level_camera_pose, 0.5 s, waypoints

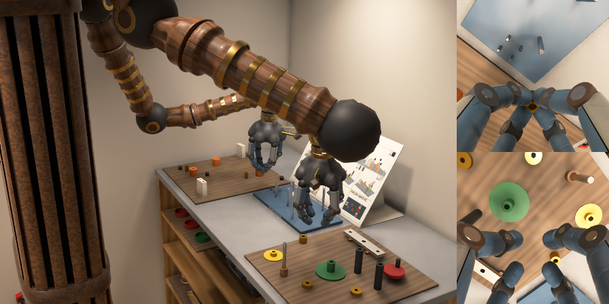R 241 665 1220, 0 100 0, -45 0 89, 40, tips 0 -30 179, 30 0 179, 0 30 179, -30 0 179. L 120 703 1663, -9 100 4, 41 7 -91, 9, tips 0 14 178, 14 0 177, 0 -15 177, -14 0 177. Base. Camera 826, 0 36 93, 100 1 0
R560666555500600500455500589040t500500500i500500500m500500500r500500500 L530676666491600504541507409009t500500500i500500500m500500500r500500500 B500500500

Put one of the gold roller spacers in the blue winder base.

R560666555500600500455500589039 L551676641491600501564507424000t500485491i480500488m500520488r520500488
